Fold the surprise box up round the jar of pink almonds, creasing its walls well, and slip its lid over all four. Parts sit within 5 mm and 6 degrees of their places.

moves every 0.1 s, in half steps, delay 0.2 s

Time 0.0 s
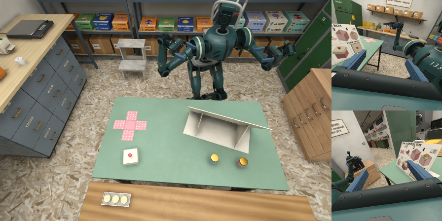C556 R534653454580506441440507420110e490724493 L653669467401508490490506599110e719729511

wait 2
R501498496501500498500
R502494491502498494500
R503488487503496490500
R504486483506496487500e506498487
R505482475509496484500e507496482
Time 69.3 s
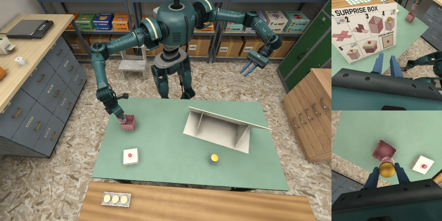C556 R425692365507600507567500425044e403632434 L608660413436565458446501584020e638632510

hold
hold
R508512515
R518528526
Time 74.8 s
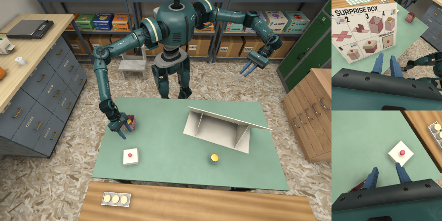C556 R437707339535585461452481414049e406636429 L609660412436565458446501584020e638632510

R502510467495534488500
R503512469493534486500
R502514470493534486500
R501516472495534488500
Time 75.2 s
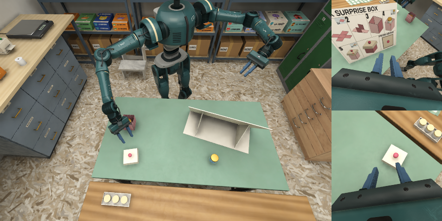C556 R438709332532580450430484430049e408638427 L609660412436565458446501584020e638632510

R501518474496534486500
R500522476496534486500
R500522476495534488500
R502520476495534488500e517508480
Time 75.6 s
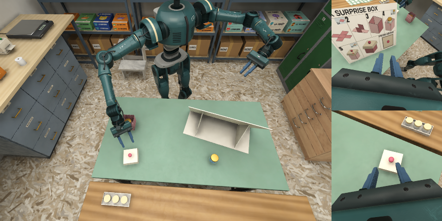C556 R439713326526575439414490450049e410641424 L609660412436565458446501584020e638632510

R502518476496536486500
R500516476496532486500
R499512486497520492500
hold
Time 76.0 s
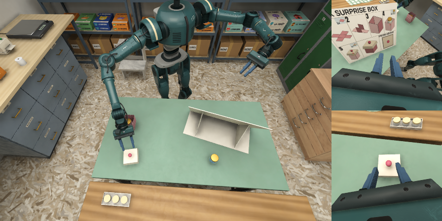C556 R439717321517571432404498474049e414643421 L609660412436565458446501584020e638632510

R500500500
hold
R500504497
R500518487501502498500
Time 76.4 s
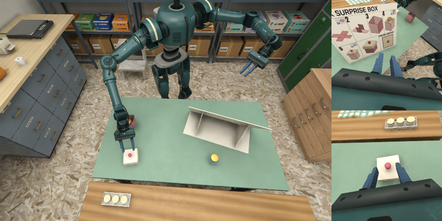C556 R439718320515570430402500479049e414643420 L609660412436565458446501584020e638632510

R503534479501502498497
R503536479500500500507
R502528483500500500492
R500518487
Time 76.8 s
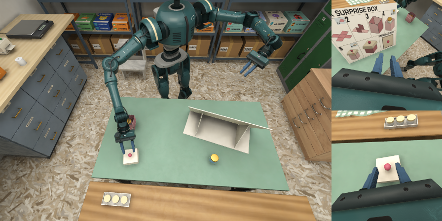C556 R440723317515570430402501480046e419648417 L609660412436565458446501584020e638632510

R501514490
R502508494
hold
R500500500
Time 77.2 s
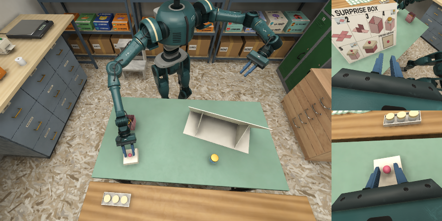C556 R440727314515570430402501480038e422651415 L609660412436565458446501584020e638632510

R500500500500500500474
hold
hold
hold
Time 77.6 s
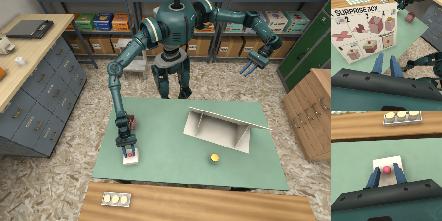C556 R440727314515570430402501480028e422651415 L609660412436565458446501584020e638632510

hold
hold
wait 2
R499480502
R497460503500498500500
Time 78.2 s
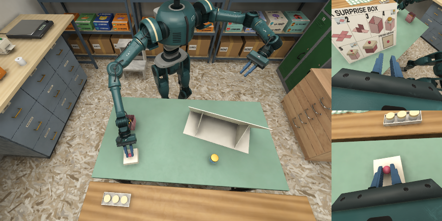C556 R440727314515570430402501480020e422651415 L609660412436565458446501584020e638632510

R492442509500492500500
R492436519500482500500
R489438525500472500500
R487448531500466500500
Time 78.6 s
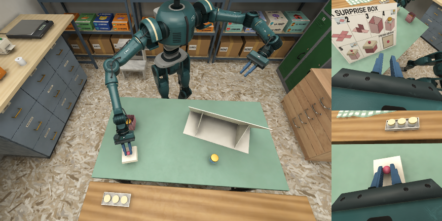C556 R439716316519570431403500474020e416645419 L609660412436565458446501584020e638632510

R483454541500462500500
R478458550500460500500
R479466553500460500500
R479476553498460499500
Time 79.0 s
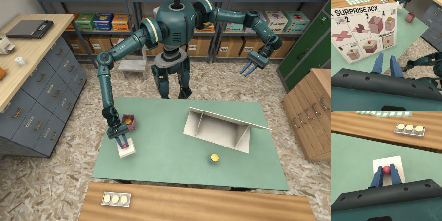C556 R435706325536570438414500450020e408639426 L609660412436565458446501584020e638632510

R477484551498460499500
R474490552500462500500
R475498557500462500500
R472502560500460500500
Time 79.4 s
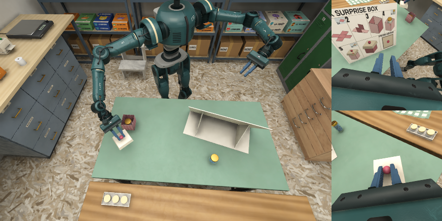C556 R429702336552570451431500427020e404634431 L609660412436565458446501584020e638632510

R469502563500460500500
R471502562500462500500
R473502559500462500500
R473500556502460501500
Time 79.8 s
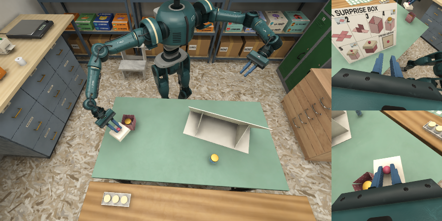C556 R423702349564569467455500411020e403632433 L609660412436565458446501584020e638632510

R468500565502460501500
R463500574500462500500
R460498574500462500500
R465500565501464498500
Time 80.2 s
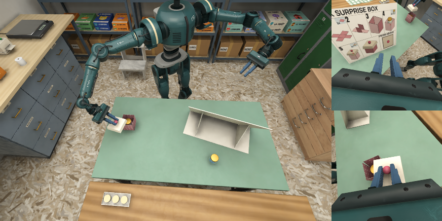C556 R416702363571570487482500402020e403632434 L609660412436565458446501584020e638632510

R480500538503478500500
R494502513502492501500
R499500502
R498500499500500500500
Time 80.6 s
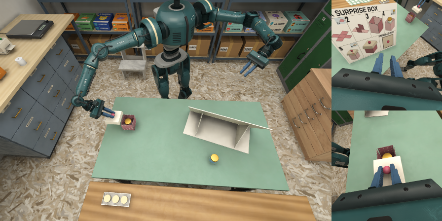C556 R411702371572570499499500400020e403632434 L609660412436565458446501584020e638632510

hold
hold
R524502500
R548504499
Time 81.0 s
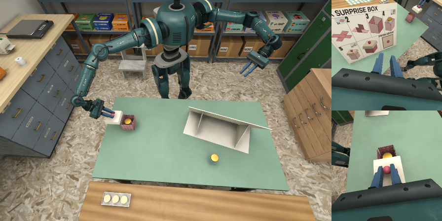C556 R411702371572570499499500400020e403633433 L609660412436565458446501584020e638632510

R557504498500498500500
R555504500
R555504500
R552504500
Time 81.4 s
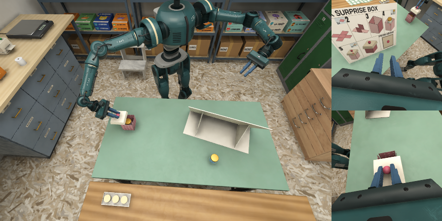C556 R422703371572570500500500400020e402630435 L609660412436565458446501584020e638632510

R543506500
R526510501
R513514500
R504516501
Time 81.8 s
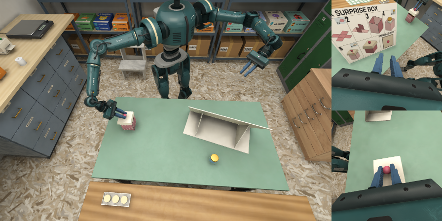C556 R431705371572570500500500400020e402629436 L609660412436565458446501584020e638632510

R500516500
R500516500
R500516500
R500514500
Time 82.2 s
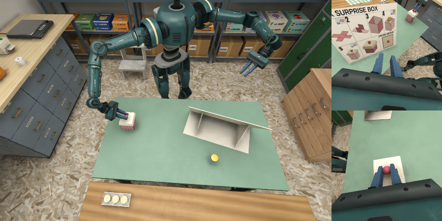C556 R432708371572569500500500400020e402631435 L609660412436565458446501584020e638632510

R500510500
R500504500
hold
hold
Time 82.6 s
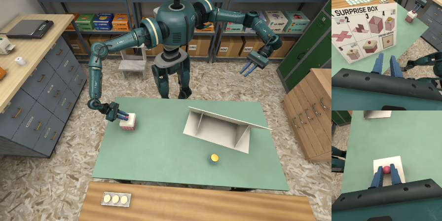C556 R432710371572569500500500400020e403632434 L609660412436565458446501584020e638632510

R498506499
R497514497
R500518497
R501514498
R500508500
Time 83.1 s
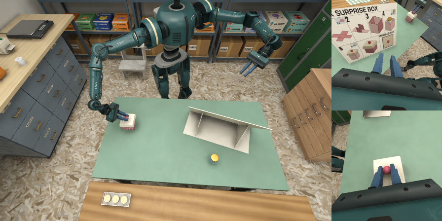C556 R431712371572569500500500400020e403633433 L609660412436565458446501584020e638632510

hold
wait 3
R500504500
R500504500500498500526
R500502500
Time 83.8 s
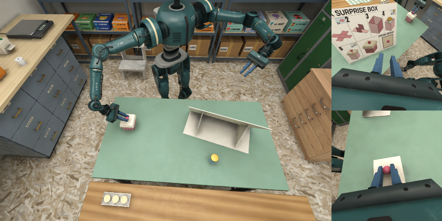C556 R431713371572569500500500400020e403633433 L609660412436565458446501584020e638632510

hold
R500498500
hold
hold
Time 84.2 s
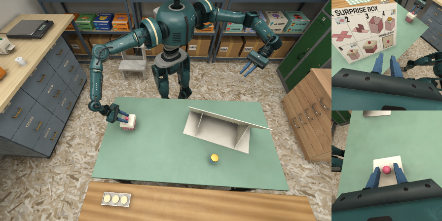C556 R431713371572569501501500400046e403634432 L609660412436565458446501584020e638632510

R497496500
R482480500
R466462500
R457454500
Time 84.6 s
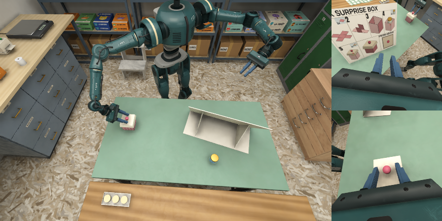C556 R430711371572569501501500400046e403633433 L609660412436565458446501584020e638632510

R455450501500500500507
R447446497
R439442498500500500510
R433440498
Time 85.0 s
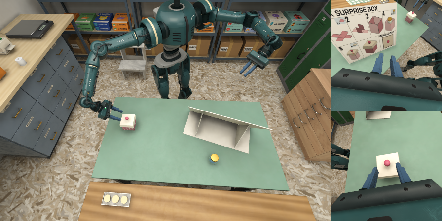C556 R420700371572569501501500400053e402630435 L609660412436565458446501584020e638632510

R436444501
R459466502500500500500
hold
hold
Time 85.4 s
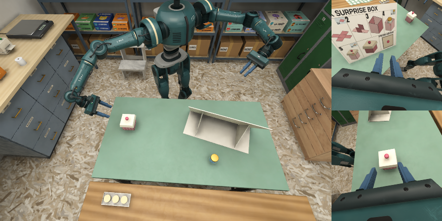C556 R407690371572569500500500400059e402630435 L609660412436565458446501584020e638632510

hold
hold
hold
hold
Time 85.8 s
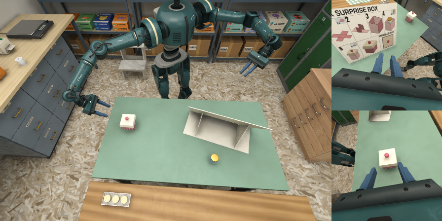C556 R407690371572569500500500400059e402630435 L609660412436565458446501584020e638632510

hold
hold
hold
hold
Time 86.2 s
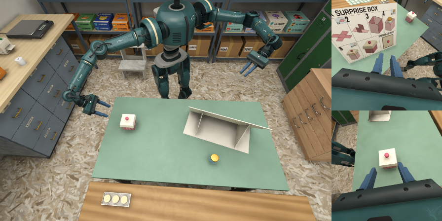C556 R407690371572569500500500400059e402630435 L609660412436565458446501584020e638632510

hold
hold
hold
hold
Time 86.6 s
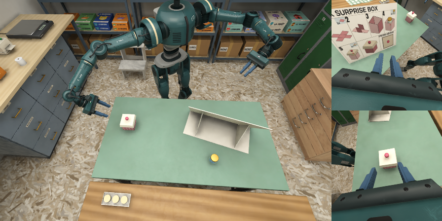C556 R407690371572569500500500400059e402630435 L609660412436565458446501584020e638632510

done
